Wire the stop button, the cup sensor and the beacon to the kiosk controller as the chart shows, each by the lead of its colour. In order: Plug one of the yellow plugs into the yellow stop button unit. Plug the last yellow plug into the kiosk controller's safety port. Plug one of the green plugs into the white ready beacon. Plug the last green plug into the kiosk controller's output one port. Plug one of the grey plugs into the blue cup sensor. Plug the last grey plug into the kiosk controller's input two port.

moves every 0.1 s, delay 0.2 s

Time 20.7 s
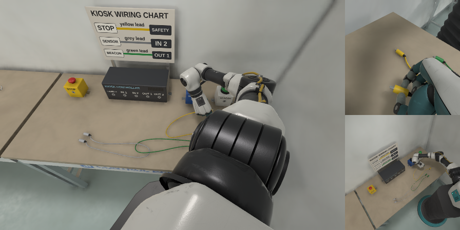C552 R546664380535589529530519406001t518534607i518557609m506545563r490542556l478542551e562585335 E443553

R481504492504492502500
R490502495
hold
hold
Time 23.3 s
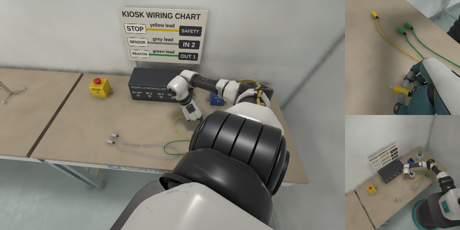C552 R534667377527587541544527414001t518534607i518557609m506545563r490542556l478542551e561590333 E443553

B555530503
B552529504
B551529504
B549527503
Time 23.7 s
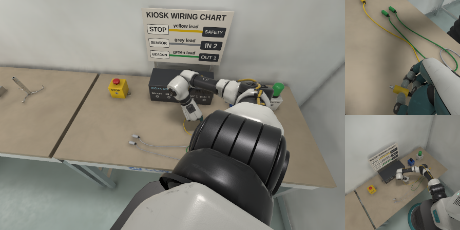C552 R535667377527587541544527414001t518534607i518557609m506545563r490542556l478542551e562590332 E443553

B546526503
B542524503
B539522503
B535519502
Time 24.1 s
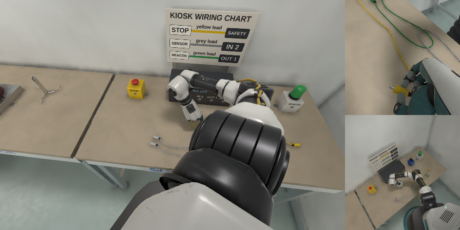C552 R535667377527587541544527414001t518534607i518557609m506545563r490542556l478542551e562590332 E443553

B529516502
B523513501
B517509501
B511506501
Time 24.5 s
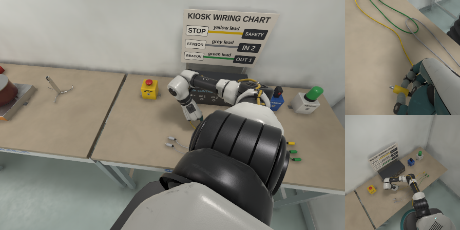C552 R535667377527587541544527414001t518534607i518557609m506545563r490542556l478542551e563590332 E443553

B505503500
hold
hold
hold
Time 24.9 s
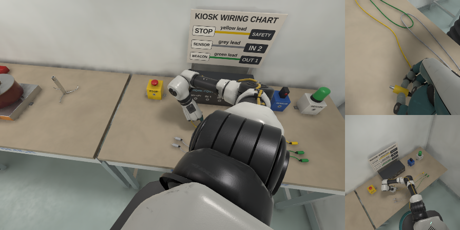C552 R535667377527587541544527414001t518534607i518557609m506545563r490542556l478542551e563589332 E443553

hold
hold
R490499508502496501500
R480501517504491502500
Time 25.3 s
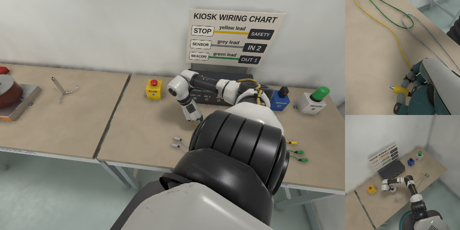C552 R534667377527587541544527414001t518534607i518557609m506545563r490542556l478542551e561590333 E443553

R469502527507485504500t502521486i505478483r500501500
R460502533508481506500
R454500534509478507500
R451498530509477508500
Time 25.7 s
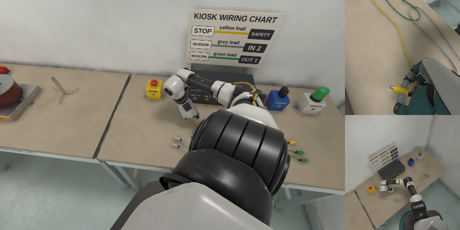C552 R527668384518586548553533422001t518534607i518557609m506545563r490542556l478542551e557594332 E443553

R447496522509475510500
R444496513508475511500
R442497508508474512500
R444499506507475512500
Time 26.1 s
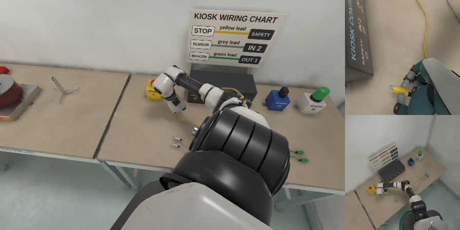C552 R506668397490579560570549447002t518534607i518557609m506545563r490543556l478542551e548600332 E443553

R449506505505477512500
R457512505503481510500
R468513503502486508500
R478509501501490506500
